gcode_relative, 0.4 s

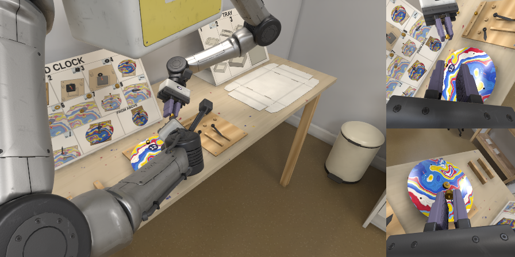R 40 -90 125, -42 81 -40, 58 58 57, 12. L -65 17 176, 62 -67 -41, -69 -21 -69, 22. Base. Camera -399 448 624, 43 -65 -63, -83 -56 1

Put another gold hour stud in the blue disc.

T1 G91 G1 X-18.4 Y24.9 Z25.0 A15.1 B11.1 C0.5 S0.0
T2 G91 G1 X18.6 Y-2.9 Z38.7 A-4.0 B11.4 C-4.5 S21.9
